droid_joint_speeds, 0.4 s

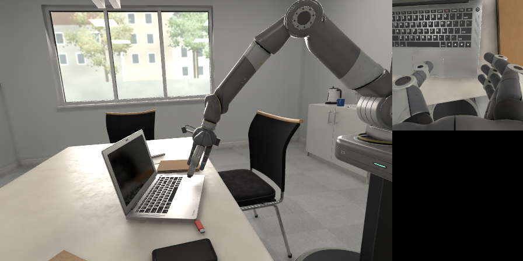R joints 15 37 -17 102 36 34 36, 652 -257 792, 37 0 -93, -29 -95 -12, 114, tips 0 -70 176, 30 67 178, 0 67 178, -30 65 179. Torso joints 640. Camera 751 569 1120, -14 -97 -20, -99 15 -5

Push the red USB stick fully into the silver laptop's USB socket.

[-0.01, 0.20, -0.30, -0.49, -0.11, 0.83, 0.84, 0.44, 0.000, 0.022, 0.000, 0.000, -0.036, 0.000, 0.000, -0.036, 0.000, 0.000, 0.003, -0.001, 0.000]
